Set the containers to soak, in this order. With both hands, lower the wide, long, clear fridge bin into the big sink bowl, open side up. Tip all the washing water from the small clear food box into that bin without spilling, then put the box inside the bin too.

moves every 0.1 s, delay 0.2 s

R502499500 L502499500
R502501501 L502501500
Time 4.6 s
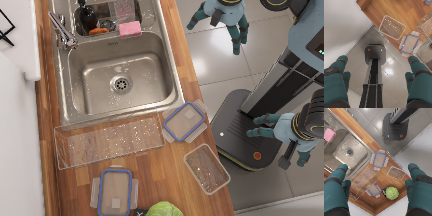C571 R533653352500600500584500445112t519434631i519566631m481566631r481434631e535617426 L568669286500600500416500555112t519566631i519434631m481434631r481566631e641627263

R502505501e500505500 L502505501e499506500
R502511501e500511500 L502511501e499512500
R502517500e500518499 L502517501e499518501
R502523500e500524499 L502523500e499524501
R502528500e499528499 L501528500e500528500
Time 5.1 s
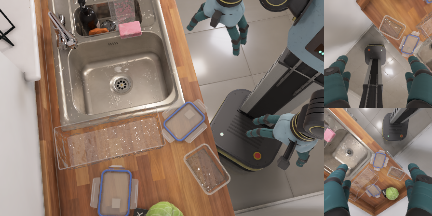C571 R533656352500600500584500445112t519434631i519566631m481566631r481434631e535620426 L568671286500600500416500555112t519566631i519434631m481434631r481566631e640630263

R502533500e498531500 L501534500e500531499
R502532501e498530500 L502532500e500530499
R501530501e499528500 L502530500e500529499
R502525501e500526500 L502525501e500527500
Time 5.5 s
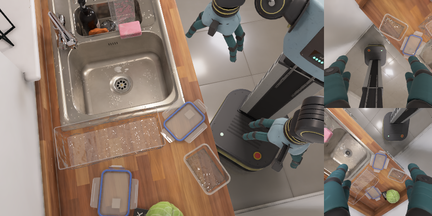C571 R533664352500600500584500445112t519434631i519566631m481566631r481434631e535627426 L568680286500600500416500555112t519566631i519434631m481434631r481566631e640637263

R502525500e500526499 L502525501e499527500
R502526500e500527499 L502526501e499527500
R502528500e499528499 L502528500e499528500
R501527500e500527500 L502527500e499527500
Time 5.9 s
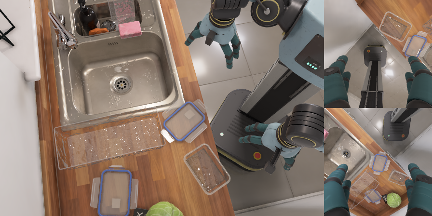C571 R533674352500600500584500445112t519434631i519566631m481566631r481434631e535636426 L568689286500600500416500555112t519566631i519434631m481434631r481566631e641646263

R501527501e500527500 L502527500e499527500
R502525501e500526500 L502525501e499526500
R502524501e500526499 L502524501e499526501
R502526500e499527499 L501526501e499527500
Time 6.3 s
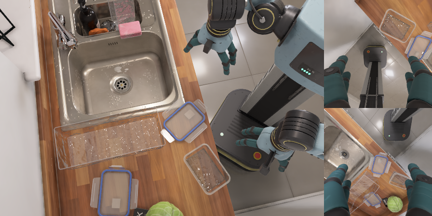C571 R533683352500600500584500445112t519434631i519566631m481566631r481434631e535645426 L568698286500600500416500555112t519566631i519434631m481434631r481566631e641655263

R502526500e499527499 L501527500e499527500
R502526500e500526499 L501527500e499527500
R502526501e500526500 L502526500e500527500
R502525501e500526500 L502525500e500526500
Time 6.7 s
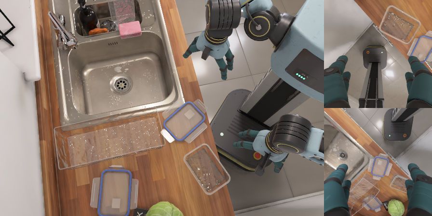C571 R533693352500600500584500445112t519434631i519566631m481566631r481434631e535656426 L568708286500600500416500555112t519566631i519434631m481434631r481566631e640666263

R502525501e500526500 L502525500e500526500
R501525500e500526499 L502525501e499526500
R501523500e500525499 L501523501e499526501
R501519500e501524498 L501519500e499524502
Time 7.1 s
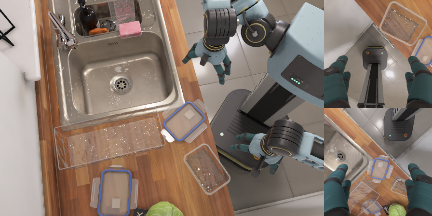C571 R533700352500600500584500445112t519434631i519566631m481566631r481434631e535663427 L568716286500600500416500555112t519566631i519434631m481434631r481566631e641673263

R502513500e501518499 L501513500e499518501
R502507501 L502507500
hold
hold
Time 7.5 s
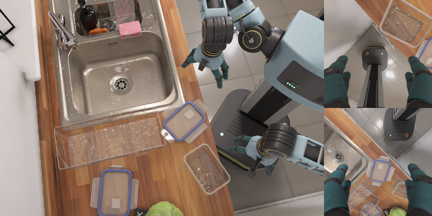C571 R533708352500600500584500445112t519434631i519566631m481566631r481434631e535671426 L568723286500600500416500555112t519566631i519434631m481434631r481566631e640682264

hold
R501500500t500501500i500499500m500499500r500501500 Lt500499500i500501500m500501500r500499500
R497499499499497501500t500512500i500488500m500488500r500512500 L498500502500499501500t500488500i500512500m500512500r500488500
R492497497497494502500 L495500503501498503500t500488500i500512500m500512500r500488500
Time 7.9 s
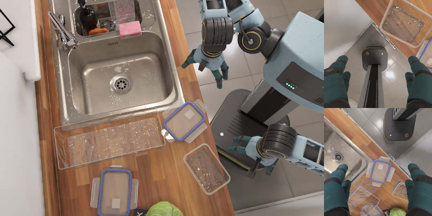C571 R533708352500600500584500445112t519434631i519566631m481566631r481434631e535672426 L569723286500600500416500555112t519566631i519434631m481434631r481566631e640682263

R483495495494489503500t500511499i500489499m500489499r500511499 L489500505502497505500t500489500i500511500m500511500r500489500
R474494492491484503500t500511499i500490499m500490499r500510499 L484500506504495508500t500489500i500511500m500511500r500489500
R464493490489478505500t500512500i500489500m500489500r500511500 L478501509505493510500t500489500i500511500m500511500r500489500
R457492488487474507500t500513500i500488500m500488500r500512500e485524500 L473501511506492513500t500489500i500511500m500511500r500489500
